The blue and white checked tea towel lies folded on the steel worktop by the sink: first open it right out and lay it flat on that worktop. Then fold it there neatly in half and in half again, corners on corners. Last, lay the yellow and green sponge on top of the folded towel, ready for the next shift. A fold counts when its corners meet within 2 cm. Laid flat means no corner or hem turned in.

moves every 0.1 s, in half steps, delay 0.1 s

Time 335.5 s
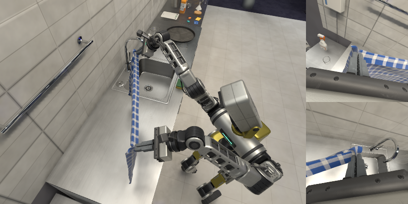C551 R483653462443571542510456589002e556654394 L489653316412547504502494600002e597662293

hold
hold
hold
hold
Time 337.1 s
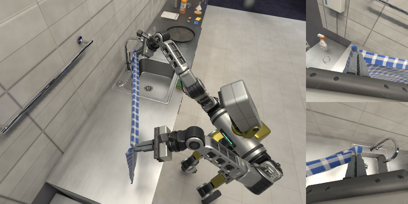C551 R483653462443571542510456589002e556654394 L489653316412547504502494600002e597662293

hold
hold
hold
hold
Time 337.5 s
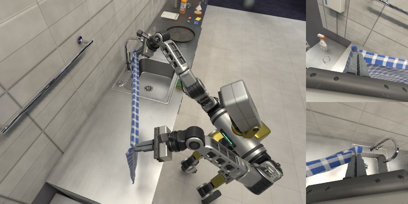C551 R483653462443571542510456589002e556654394 L489653316412547504502494600002e597662293

hold
hold
hold
hold
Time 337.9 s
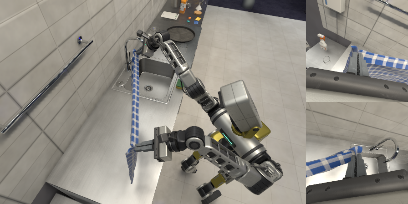C551 R483653462443571542510456589002e556654394 L489653316412547504502494600002e597662293

R499500516506506501500 L498498478498494502500
R473506514509504505500 L480504476499494508500
R443514509511502511500 L457512472499492516500
R416522508515502515500 L441518469500492522500
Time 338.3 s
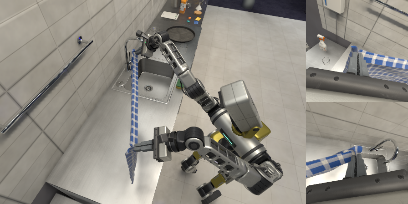C551 R482653462442570543511455588002e555654394 L488653316411546505502494600002e596663292

R406524506518502518500 L435522470500490524500e480522504
R404524507516500521500 L433522468502490526500e477524508
R404528507516498523500 L433524468503490528500
R406534506518498524500 L433530466501490530500
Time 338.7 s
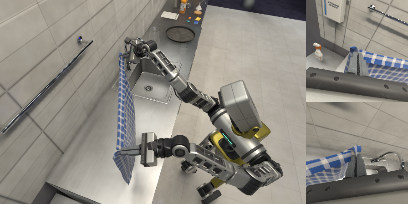C551 R461659459432557546514448584002e547661393 L474659314404529503501492600002e591668294

R410542506518498524500 L437538466501488530500
R424554509514498521500 L451548468502488524500
R451566514509498513500 L471560472503492516500
R500578520497502492500e496508496 L510574479505496493500
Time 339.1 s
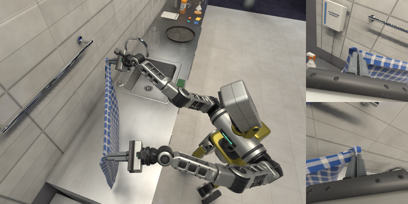C551 R441668457422541547518443580002e540670392 L460668313400509500499490599002e585676297

R546584524488504473500e508490497 L549584482507498471500
R575580525483504467500 L573578483507498465500
R581580527483506465500 L579576485505498465500
R583578525485506467500 L579576487505500467500
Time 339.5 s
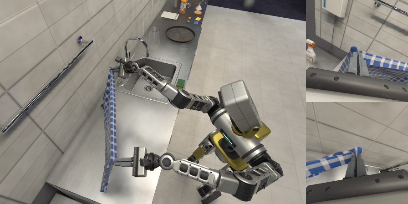C551 R447685458427555541509448585002e541669390 L468685314403523504501485599002e590673288

R585576525485506469500 L581574489505500467500e546478456
R587570524485506469500 L585570488505500469500e545480462
R587570524485504469500 L585568490503500470500
R588570522487504471500 L582568493503500472500
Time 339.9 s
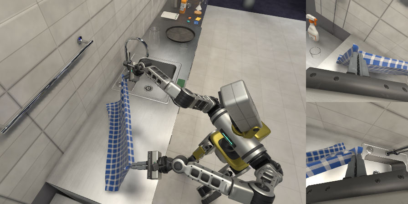C551 R464702460443576532498460591002e544666389 L485702316411544510501479598002e599669279

R588568522490504473500 L580566495504500474500
R588568522490504473500 L578560495504500474500
R586570520490504475500 L572554498504500476500
R584570519490504477500 L564546500502500480500e525496484
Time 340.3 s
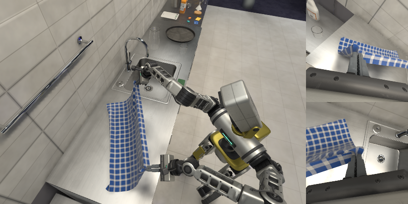C551 R480715461458588524492470595002e546664390 L500714317420558515500476597002e605669271

R584570519490504477500 L560542503502500482500e523492488
R584570519490502479500 L555534507503500486500
R582570515492502481500 L549530508501500488500
R581570513492502483500e494498523 L543524510499500490500
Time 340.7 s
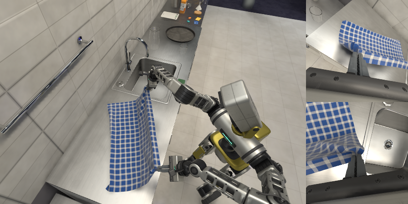C551 R501733464476596514488483598002e545663393 L515725321430569519499472596002e610669268

R579570513492500483500e493498529 L537518513501498492500
R579570513493500485500 L533510515501498494500
R579570511493502485500 L529508515500500496500
R579570509493502487500 L530508517500500496500
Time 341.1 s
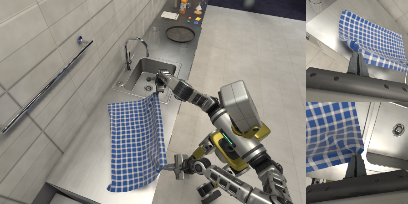C551 R518748466488599507487491599002e543663399 L524729324434572520498471596002e612668268

R579570509493500487500 L530506521500500496500
R579568509493500489500 L532506521500500496500
R577562509495500490500 L534508521500500496500
R569550508497500494500 L536506521499500494500e507484511
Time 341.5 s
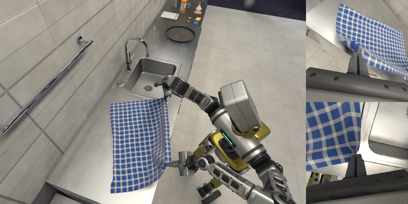C551 R533762467497600502487498599002e540665410 L529731328436574521498471596002e612666269

R555536507 L532504517
R531518505 L521502510500498496500
hold
R500500500 L500500500500500500500
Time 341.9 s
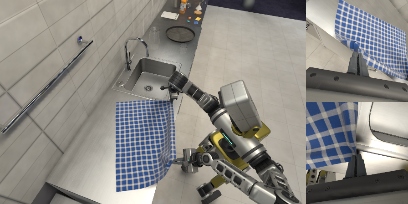C551 R546772469500600500487500599002e539665419 L536732333439576520496472596002e613664270

hold
hold
hold
hold
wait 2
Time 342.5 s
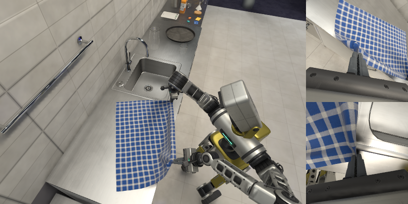C551 R546772469500600500487500599002e539665419 L536732333439577520496472596002e613664271

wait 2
R500500500500500500540
R500500500500500500540
R500500500500500500539
hold
R500500500
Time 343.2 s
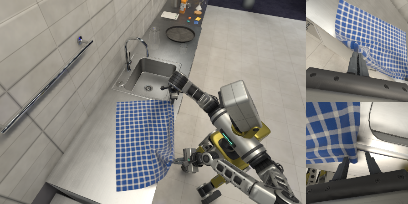C551 R546772469500600500487500599043e539665419 L536732333439576520496472596002e613664270

hold
R500494500
R500474500
R500456500
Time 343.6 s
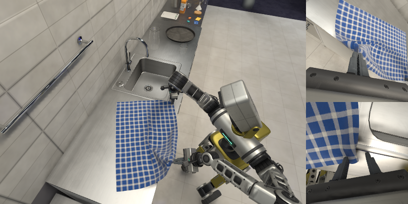C551 R546772469500600500487500599043e539665419 L536732333439576520496472596002e614663270

R500450500
R494452499500500500512
R471452491
R448456477500498498512
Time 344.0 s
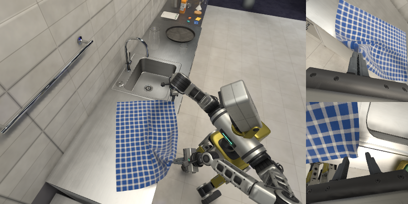C551 R546761469500600500487500599054e542662412 L536732333439576520496472596002e614663271

R430468454500494498500
R418482437500492500509
R413490427500492500500
R413494425500492500508
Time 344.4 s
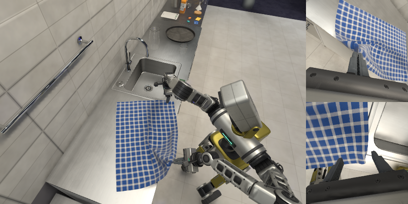C551 R531754460501600500483500599075e543664397 L536732333439577520496472596002e613663271

R415498423500490502500
R415500423498490502507
R417500423498490500500
R419500423498490500507
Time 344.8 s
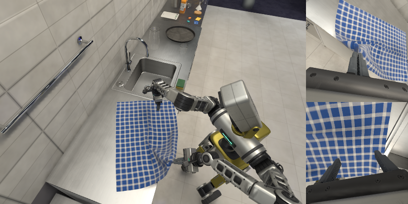C551 R512753443500600500476500597090e544670384 L536732333439576520496472596002e613663271

R420500419500490502500
R424500414500490502505
R428502410498490502500
R433502408496490502504
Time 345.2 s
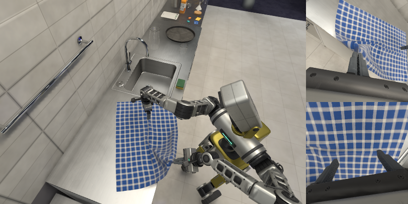C551 R497753427500600500470500595102e544676377 L536732333439576520496472596002e614663271

R439504405496488504500
R445504403498488504503
R452506396498488504500
R458506393496488504500
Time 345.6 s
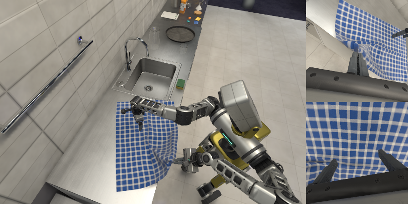C551 R481754403499600499461501592109e544682372 L536732333439576520496472596002e614663271

R466506393497488506500
R474508390497488506500
R480508387497490506500
R484510387497490506500
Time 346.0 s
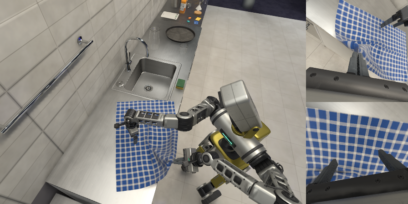C551 R474755382495600497453501589109e545687367 L536732333439576520496472596002e614663271

R486512387497488506500
R486516387497488506500
R488522391497490506500
R491530402496492504500
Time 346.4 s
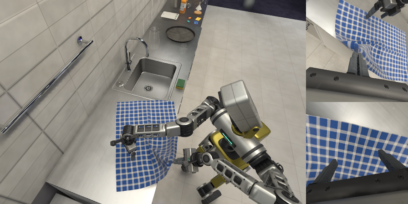C551 R470758354491599494445500584109e546694363 L536732333439576520496472596002e614663271

R496540428
R498542458498498502500
R498524482
hold
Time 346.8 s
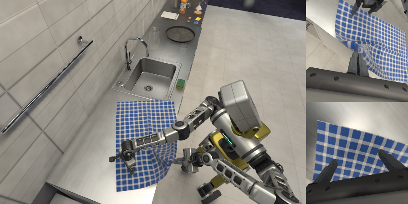C551 R469766338489599492442500581109e543703364 L536732333439577520496472596002e614663271

hold
hold
hold
R500512498
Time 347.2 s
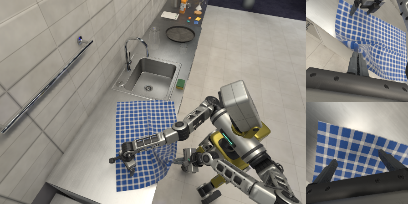C551 R469767337489599492442500581109e543704364 L536732333439576520496472596002e614664270

R500524498
R500526498
R500522498498500502500
R502520498
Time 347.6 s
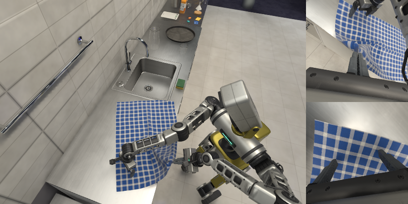C551 R469771337489599492442500581109e543706364 L536732333439577520496472596002e613664270

R502518498
R500510500
R496506502 L498502498
R482506506496504504500 L493512489496504496500
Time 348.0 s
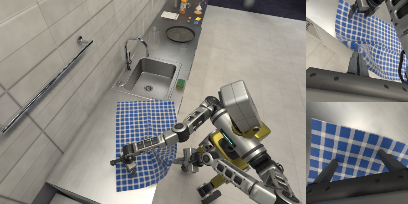C551 R469773336488599491442500581109e543707363 L537732333439576520496472596002e613663270

R467506509493508509500 L490524477491508493500
R455506514491510513500 L485536467489510489500
R447506517489512517500 L481544464487510489500
R440506521488516519500 L476550462487512487500
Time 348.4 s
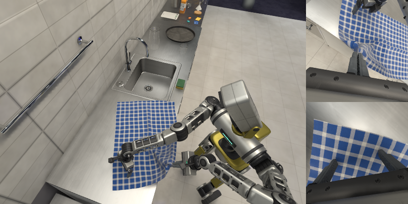C551 R464773337483598488445500583108e541708365 L535736329442580519499476597002e611667269

R434506524488516521500 L472554460487514485500
R432508528488516521500 L469556463485516485500
R432508530488518523500 L469556465485516485500
R433508532490518525500 L465556469487516485500
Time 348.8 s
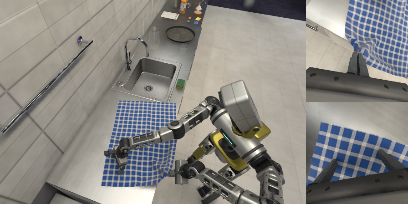C551 R451773342467593483454500589109e538709369 L530747321453587516507486599002e605675267

R435510534490516525500 L461558471487516485500
R435510538490516525500 L456558476487516485500
R437510540490518527500 L452554480489518485500
R443510537492516527500 L452548484489516485500
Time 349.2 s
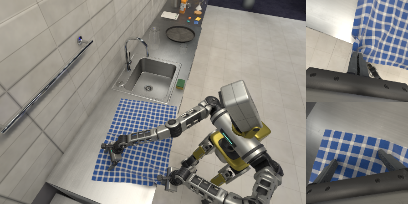C551 R436772349445582481467500594109e535713373 L521761313467594511519495598002e595685270

R449512537492514525500 L453542488491514487500
R457512534494512523500 L457534494493514491500
R466512529496512520500 L463526495493510493500
R482514518 L478514496495506494500
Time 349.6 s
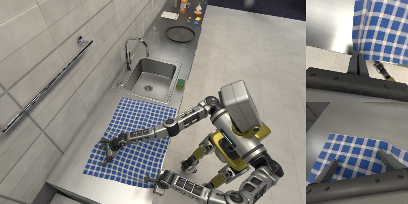C551 R426772355430569483476500597108e533717376 L512770311477597508529499596002e585696277

R493514511
R499514508500502500500
hold
hold
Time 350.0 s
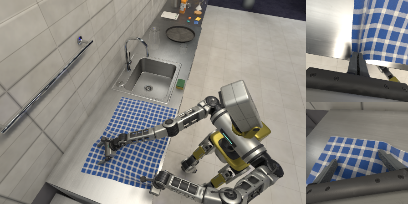C551 R422772357424563484479500598109e533718377 L508772311480598507533500594002e583699280

R509484515500502496500e505458488 L500502500500500500540
R521456530499504492490 L498502500500500500540
R529442556501510486500 L500498500500500500529
R532454591500518476487 L502494500
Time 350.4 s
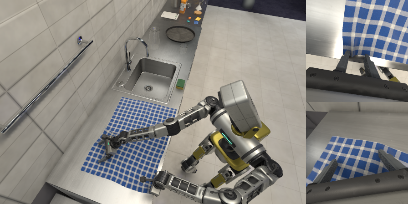C551 R423769360425564485480501598109e534710374 L508773310480598507533500594037e583699280

R528470610499524472500 L502476500
R527480618499526472489 L504458500
R529484620500526474500 L508448497
R529486618498528474490 L504448500500498502495e510466499
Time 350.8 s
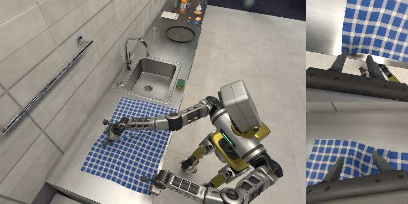C551 R431760383437578496497503600076e535699376 L509767310480598507533500594051e584696279

R528492616496530476500 L479460510501492512500
R528496616494530478491 L450476525504486522492
R530498616494530480500 L431486532505482530500
R532500616492532483490 L423488535505478536493
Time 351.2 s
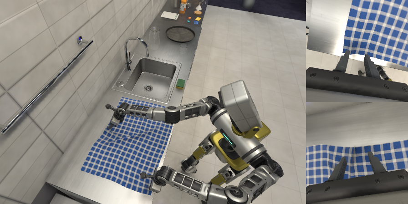C551 R437758406450587504517505598057e531695384 L506759312474596506529501596038e584691281

R532502614491532485500 L423496537507478537500
R534504613491532485491 L427504537507480537494
R534506611493534485500 L437508534507484534500
R534508611493534487491 L450508527506488526500
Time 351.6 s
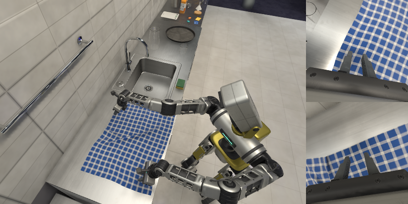C551 R445758434465593509544508590038e527694396 L488758321446584504511502599025e580692289

R534514611493532489500 L473506514503494516500
R532520606495528488495 L490502505
R525528582497518492500
R517534557500508496500
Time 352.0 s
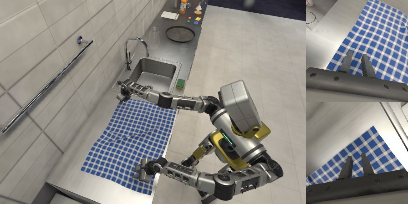C551 R452761458477597511565507576024e524697412 L481758324436576503505500600025e578694294

R508522527500504500500
R503508508
hold
hold
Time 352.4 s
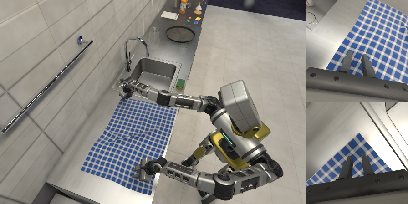C551 R455766466479597511568506573024e523700417 L481759324436577503506500600025e578694294

hold
hold
R497512506
R493526513
R491530513
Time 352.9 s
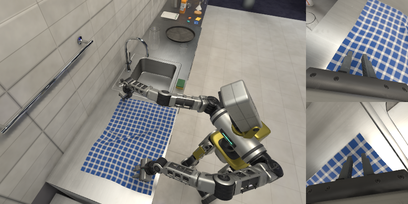C551 R454767466479597512568506573024e523701417 L481759324436577503506500600025e578694294

R493526509
R496522504
R498520502
R500512502
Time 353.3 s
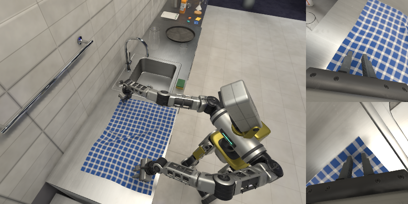C551 R453773469479597512568506573024e523706421 L481759324436577503506500600025e578694293

R500508504
R497508514502498502500
R495508529505496506500
R493508535505496508500
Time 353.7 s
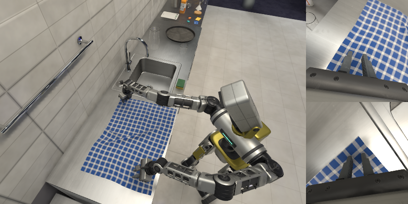C551 R453773470478597512568506573023e523707422 L481759324436576503506500600025e578694294

R493508537505498508500
R493508537505498508500
R493508533503498508500
R496508522503498506500
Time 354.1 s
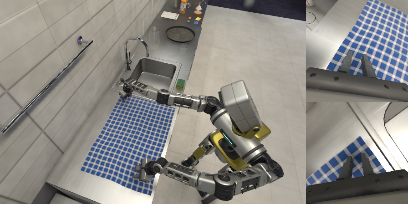C551 R451773476473595515566507575023e523708426 L481759324436576504506500600025e578694294

R499506510
R500488504
R502466502498502500506
R512448497496508498500
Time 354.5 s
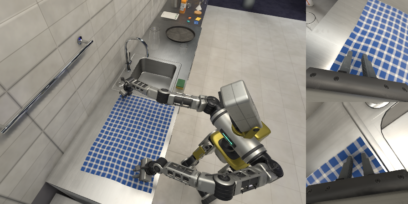C551 R451772480470594516565507576024e523707427 L481759324436577503506500600025e578694294

R530444493492518497513
R555462487486536495500e505444463
R577482483479552494508
R589494480477558492500
